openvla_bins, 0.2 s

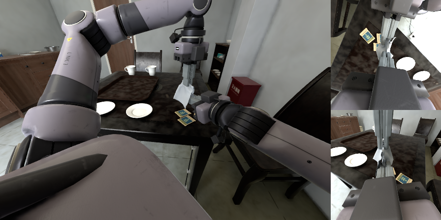R 99 -38 413, -34 -33 88, 90 -39 20, 5. L 80 -100 403, 0 83 55, -92 22 -32, 2. Camera 1080, 0 -84 -55

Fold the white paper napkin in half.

128 128 128 128 128 128 55 128 128 128 128 128 128 8
